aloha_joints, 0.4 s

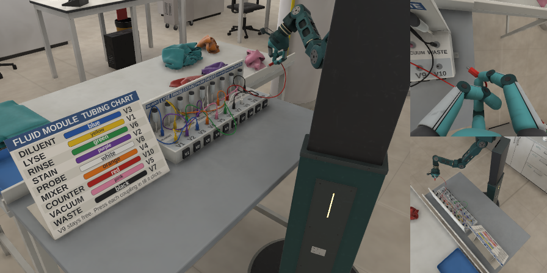R joints -33 33 85 39 -101 89, 491 346 1073, 30 16 -94, 64 -77 7, 14, tips 0 29 106, 7 4 148, -7 4 149. Torso joints 835. Base. Camera -1025 65 1625, 78 32 -54, 38 -92 0
[-0.581, 0.575, 1.486, 0.679, -1.766, 1.559, 0.09, 0.000, 0.029, 0.106, 0.007, 0.004, 0.148, -0.007, 0.004, 0.149, 0.835, 0.000, 0.000, 0.000]

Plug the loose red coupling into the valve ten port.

[-0.615, 0.529, 1.579, 0.636, -1.824, 1.374, 0.12, 0.000, 0.029, 0.106, -0.009, -0.005, 0.136, 0.009, -0.005, 0.136, 0.835, 0.000, 0.000, 0.000]
